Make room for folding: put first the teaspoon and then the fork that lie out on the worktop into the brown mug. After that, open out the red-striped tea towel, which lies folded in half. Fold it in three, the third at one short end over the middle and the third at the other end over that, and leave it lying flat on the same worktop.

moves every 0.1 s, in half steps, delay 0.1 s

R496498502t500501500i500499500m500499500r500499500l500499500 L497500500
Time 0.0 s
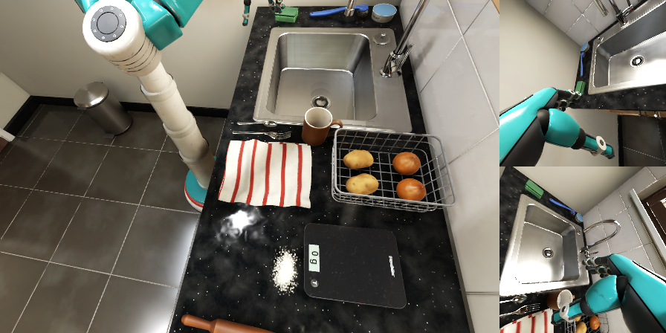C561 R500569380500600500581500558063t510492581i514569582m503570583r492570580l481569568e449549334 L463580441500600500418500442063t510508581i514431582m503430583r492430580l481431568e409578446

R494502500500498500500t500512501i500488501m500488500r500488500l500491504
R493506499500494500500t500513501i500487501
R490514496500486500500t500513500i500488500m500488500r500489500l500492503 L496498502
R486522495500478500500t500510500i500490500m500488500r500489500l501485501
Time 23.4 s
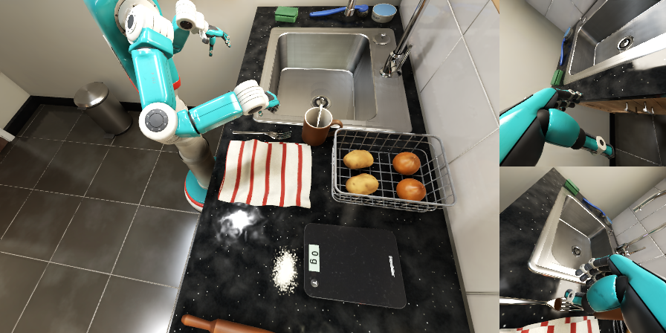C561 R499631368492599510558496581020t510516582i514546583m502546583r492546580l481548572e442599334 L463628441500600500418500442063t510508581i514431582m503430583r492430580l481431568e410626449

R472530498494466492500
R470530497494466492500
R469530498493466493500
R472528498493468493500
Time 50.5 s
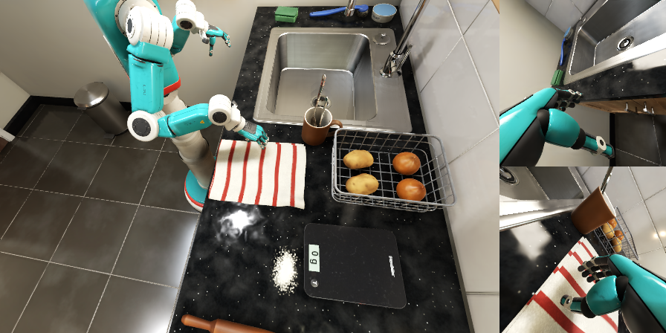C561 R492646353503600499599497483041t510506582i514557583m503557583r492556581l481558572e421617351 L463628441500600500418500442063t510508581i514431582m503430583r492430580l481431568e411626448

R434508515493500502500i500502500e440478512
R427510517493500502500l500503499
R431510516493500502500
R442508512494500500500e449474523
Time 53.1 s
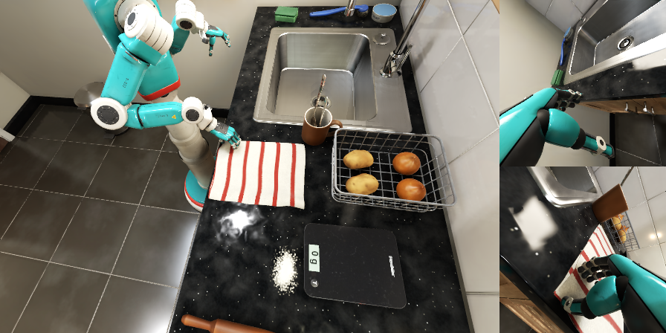C561 R471653357502600491599497484033t509508582i514552583m503550582r492552581l482551572e401607355 L463628441500600500418500442063t510508581i514431582m503430583r492430580l481431568e411626448

Ri500495500m500495500r500494500
Rt501505500i500495500m500496500r500494500l500495500
Rt501500500i500495500m500496500r500494500l500495500
Rt501499500i500494500m500496500r500494500l500495500
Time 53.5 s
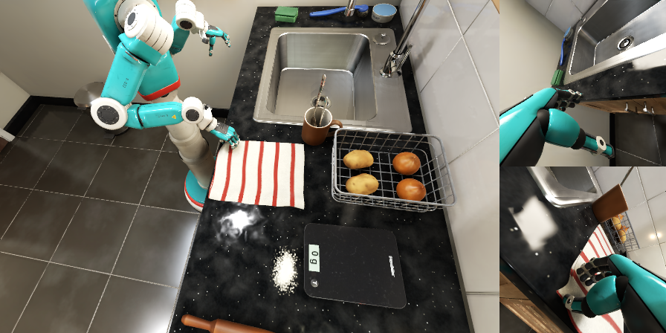C561 R471653357502600491599496484026t509510582i514548583m503545582r492545581l482545572e401607355 L463628441500600500418500442063t510508581i514431582m503430583r492430580l481431568e411626448

Ri500494499m500496500r500494500l500495500
Ri500493499m500495500r500494499l500495500
Ri500493499m500495500r500494499l500495500
Ri500495500m500495500r500494500l500495500
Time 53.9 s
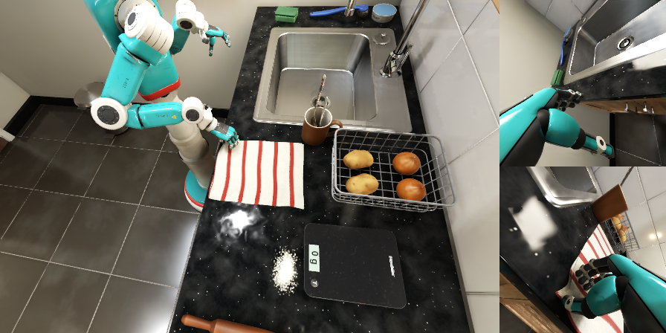C561 R471653357502600491599496484022t509509582i514543583m503539583r492537580l482539572e401607355 L463628441500600500418500442063t510508581i514431582m503430583r492430580l481431568e411626448

Ri500495500m500495500r500495500l500495500
Ri500494500m500495500r500495500l500494500
Ri500493499m500495500r500494500l501495500
Ri500492499m500495500l501496500
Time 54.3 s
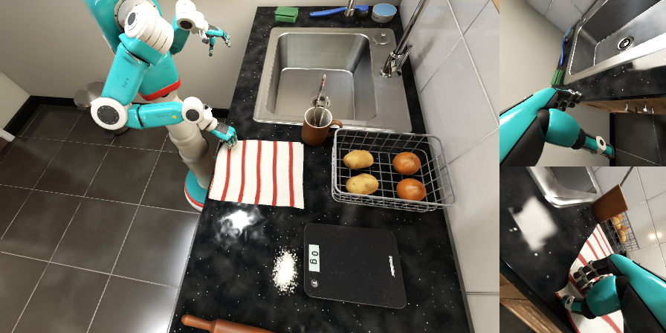C561 R471653357502600491599496484018t510509582i514539584m503533583r491531580l481533572e401607355 L463628441500600500418500442063t510508581i514431582m503430583r492430580l481431568e411626448

Ri500492499m500495500
Rm500496500
Ri499493498
Rt501507500i499496499
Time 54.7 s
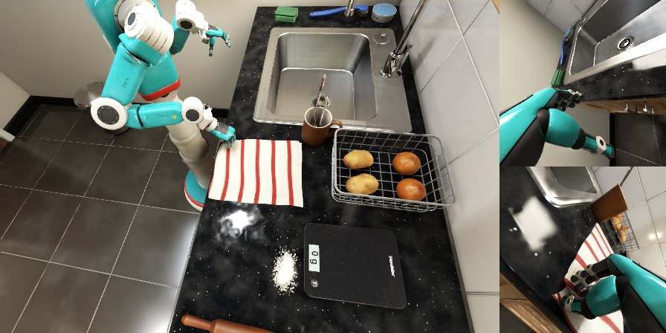C561 R471653357502600491599496484012t509509582i514533583m503528583r491528581l482530572e401607355 L463628441500600500418500442063t510508581i514431582m503430583r492430580l481431568e411626448

Rt501514499i499494498m500498499
Rt501515498i499496498m501497498
Rt501514498i499495498
hold
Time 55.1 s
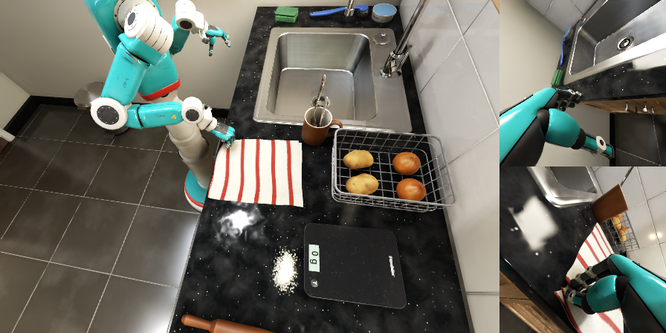C561 R471653357502600491599497484001t510517582i513529581m504528583r491528581l482530572e401607355 L463628441500600500418500442063t510508581i514431582m503430583r492430580l481431568e411626448

hold
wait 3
R499498499
R500492497501502499500
R504484496503506497500
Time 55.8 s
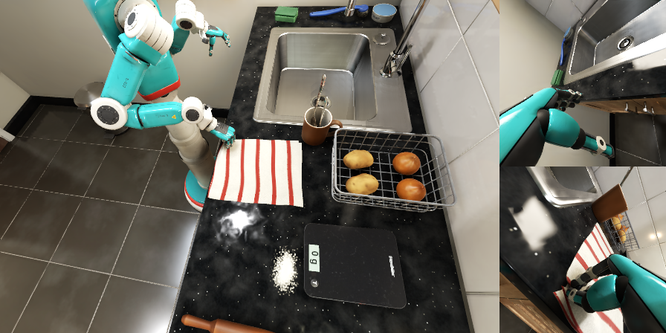C561 R471652357502600491598496483001t510518582i512529581m504529583r491528581l482530572e401607355 L463628441500600500418500442063t510508581i514431582m503430583r492430580l481431568e411626448

R505478494504508496500
R505476494506508497500
R503476494504508498500
R503482494503506497500
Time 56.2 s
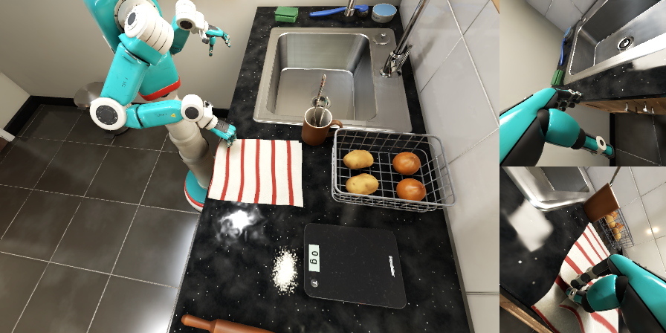C561 R473648356504600494597495477000t510518582i512529581m504528583r491528581l482530572e402606354 L463628441500600500418500442063t510508581i514431582m503430583r492430580l481431568e411626448

R501488496
R499492499501502499500
hold
hold
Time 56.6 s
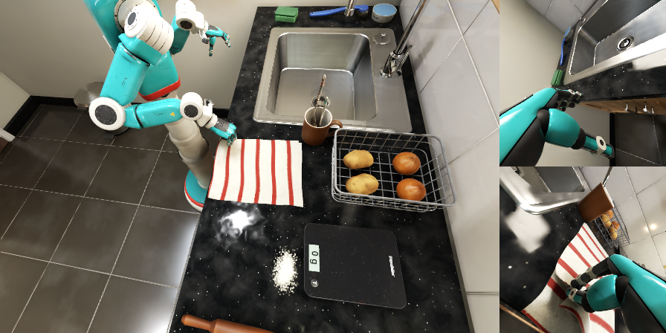C561 R473646355505600495597494475000t510518582i512529581m504528583r491528581l482530572e402606354 L463628441500600500418500442063t510508581i514431582m503430583r492430580l481431568e411626448

hold
R503494497501504499500
R510488493503508497500
R518478487503512494500
R523470481503518494500
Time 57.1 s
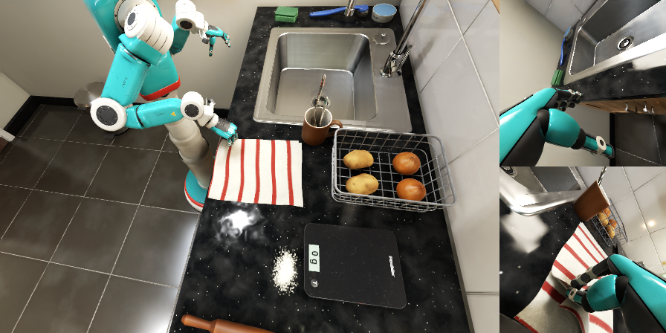C561 R476644354506600497595493470000t510518582i512529581m504528583r491528581l482530572e403607353 L463628441500600500418500442063t510508581i514431582m503430583r492430580l481431568e411626448

R529462475504524493500
R534456472508526491500
R537454472508526491500
R537454472507528490500
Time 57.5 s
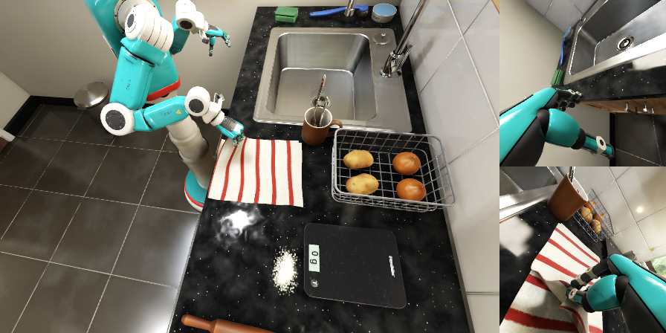C561 R482637349510599499589490456000t510518582i512529581m504528583r491528581l482530572e408609351 L463628441500600500418500442063t510508581i514431582m503430583r492430580l481431568e411626448

R537454472507528490500
R536456470507528490500
R534456472505526491500
R534456472505526491500
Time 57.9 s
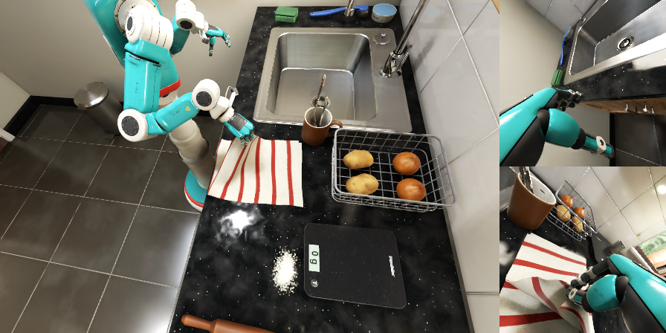C561 R492626342518598502576487436000t510518582i512529581m504529583r491528581l482530572e421613346 L463628441500600500418500442063t510508581i514431582m503430583r492430580l481431568e411626448

R531460472508526488500
R524468471511528485500
R516480471512526484500e521502498
R510488471512526481500
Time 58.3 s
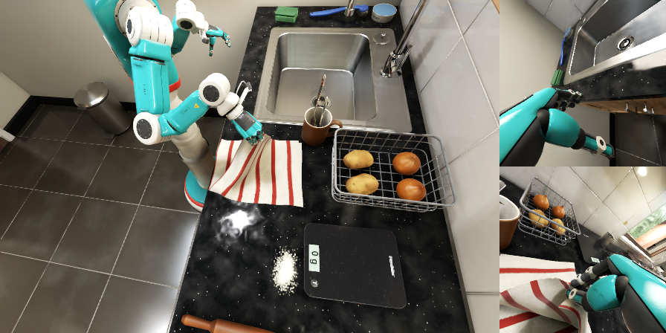C561 R498620336527596505561486422000t510518582i512529581m504529583r491528581l482530572e429613345 L463628441500600500418500442063t510508581i514431582m503430583r492430580l481431568e411626449

R504492472513526480500
R503496470515526478500
R502498472513524477500
R502496472513524477500
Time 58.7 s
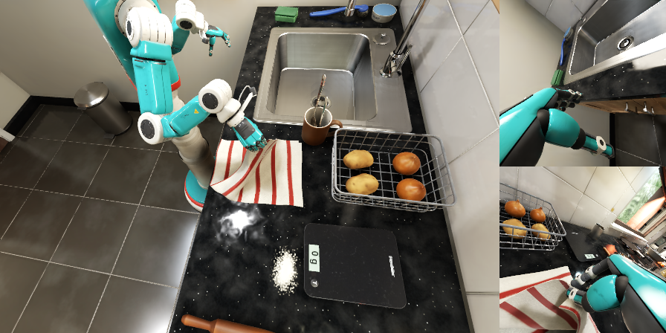C561 R500619330543590508543487411000t510518582i512529581m504529583r491528581l482530572e430616348 L463628441500600500418500442063t510508581i514431582m503430583r492430580l481431568e411626449

R502496472515526478500
R502496472515526478500
R502498472515526478500
R503498473515524478500
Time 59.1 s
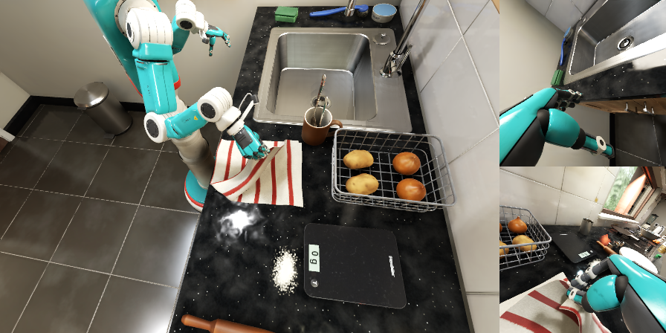C561 R501618324558581508524492403000t509518582i512529581m504529583r491528581l482530572e432619352 L463628441500600500418500442063t510508581i514431582m503430583r492430580l481431568e411626449

R503498476510522480500
R502496477511520483500
R501496484508516488500
R498498490505510491500
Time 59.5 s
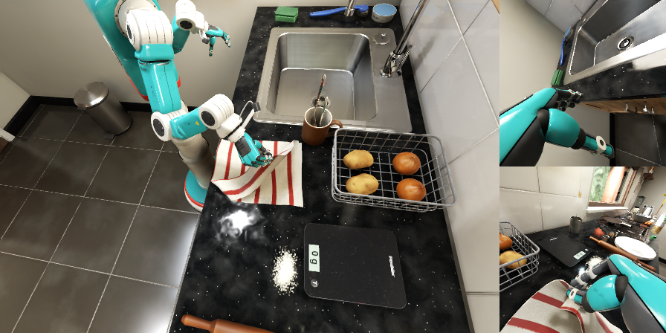C561 R503618319568573505510498400000t509518582i512529581m504529583r491528581l482530572e435621354 L463628441500600500418500442063t510508581i514431582m503430583r492430580l481431568e411626449

hold
hold
R497498500
hold
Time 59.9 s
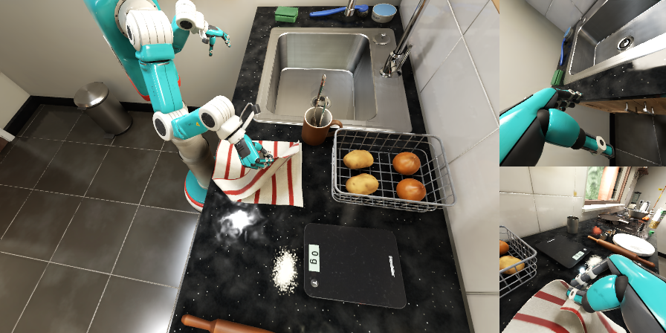C561 R503618318570571504508499400000t509518582i512529581m504529583r491528581l482530572e435621355 L463628441500600500418500442063t510508581i514431582m503430583r492430580l481431568e411626449

hold
hold
hold
hold
hold
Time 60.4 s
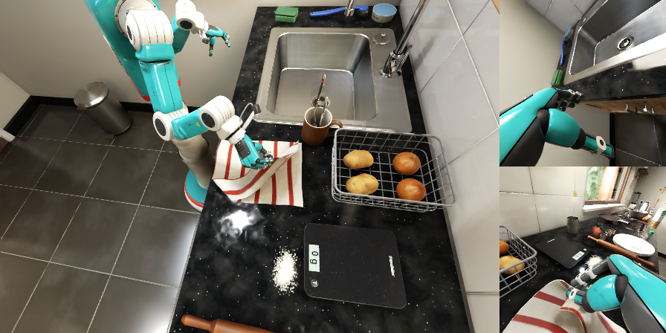C561 R503618318570571504508498400000t509518582i512529581m504529583r491528581l482530572e435621354 L463628441500600500418500442063t510508581i514431582m503430583r492430580l481431568e411626449

hold
L497504500
R497496500e502504491 L497510500e501512499
Re508512486 L497520500e503522497
Re512520484 L497526500e503530497
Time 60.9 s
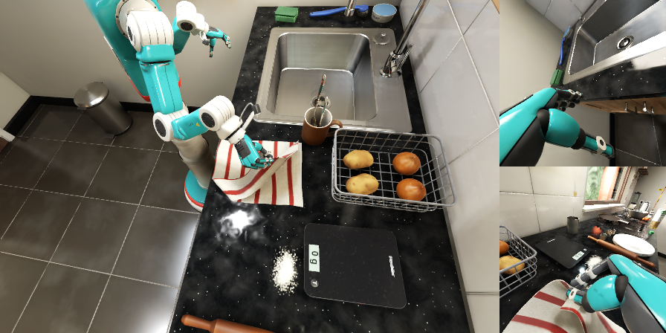C561 R503617318570571504508498400000t509518582i512529581m504529583r491528581l482530572e435622354 L463630441500600500418500442063t510508581i514431582m503430583r492430580l481431568e410627448

Re515522484 L497532500e503534497
Re515524481 L496536502e503538497
Re518524481 L496538502e503540497
Re516522482 L499536501e503540497
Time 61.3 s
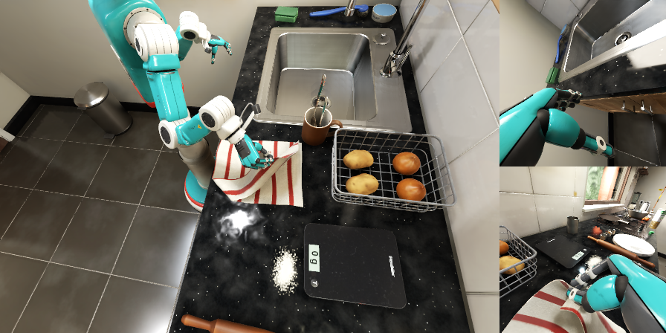C561 R503617318570572504508498400000t509518582i512529581m504529583r491528581l482530572e439628350 L462638441500600500418500442063t510508581i514431582m503430583r492430580l481431568e410636448

Re518520484 L497534500e503536494
Re515518487 L497530500e501532496
R499500501e512514490 L497524500e503526497
Re507508493 L497514500e503516497
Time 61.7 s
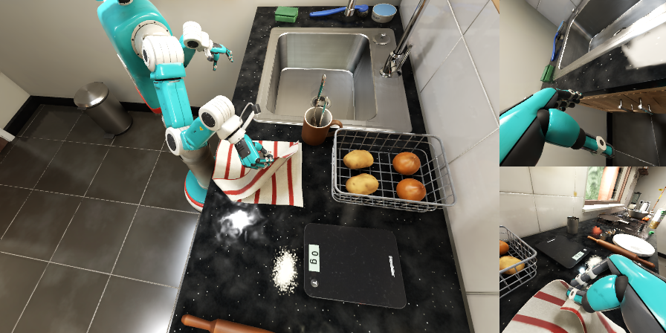C561 R503617318570571504508498400000t509518582i512529581m504529583r491528581l482530572e441631347 L463644441500600500418500442063t510508581i514431582m503430583r492430580l481431568e410642447

L497506500
hold
hold
hold
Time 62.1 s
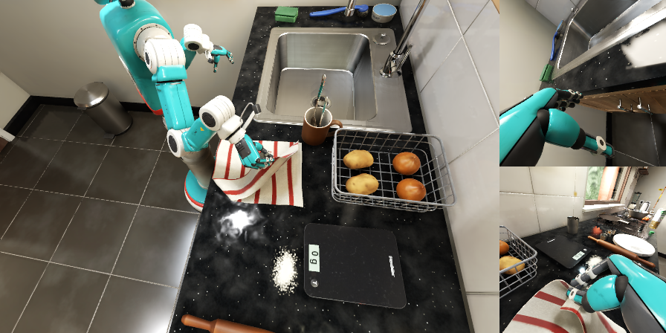C561 R503617318570571504508498400000t509518582i512529581m504529583r491528581l482530572e442632346 L463646441500600500418500442063t510508581i514431582m503430583r492430580l481431568e410644447

R494500492500502500500
R489500482
R486502468499504499500
R483504454499506499500
R479504443499508499500
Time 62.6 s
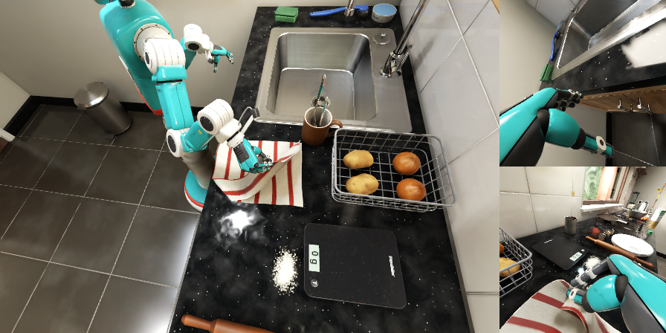C561 R502618314570571503506498400000t509518582i512529581m504529583r491528581l482530572e441632346 L463646441500600500418500442063t510508581i514431582m503430583r492430580l481431568e410644447

R479504437500510500500
R478504436499510499500
R476504434499510499500
R476506434499510499500
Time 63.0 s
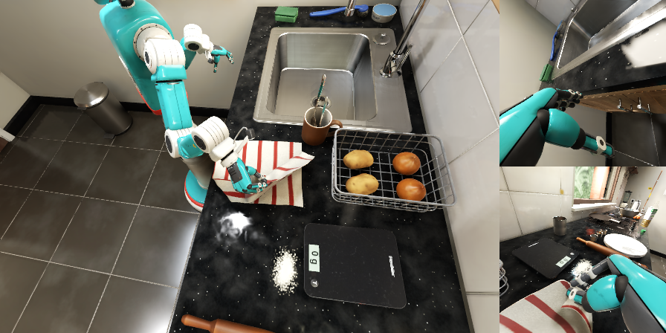C561 R498619300571571498499497400000t509518582i512529581m504529583r491528581l482530572e440629344 L463646441500600500418500442063t510508581i514431582m503430583r492430580l481431568e410644447

R478506436499510499500
R478504436499510499500
R476504434499510499500
R476504434499510499500
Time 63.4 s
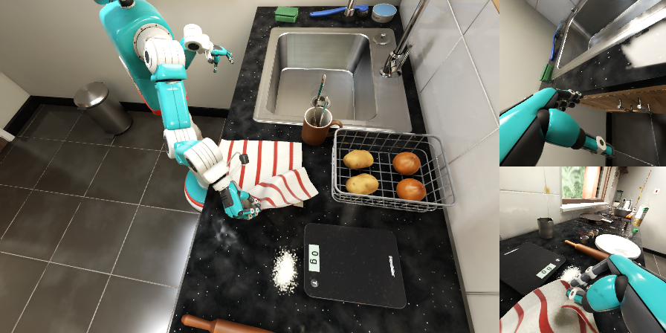C561 R493621286571570492492497400000t509518582i512529581m504529583r491528581l482530572e441626341 L463646441500600500418500442063t510508581i514431582m503430583r492430580l481431568e410644447

R478504436499510499500
R478504436497510500500
R476506437497508500500
R475508444497508500500
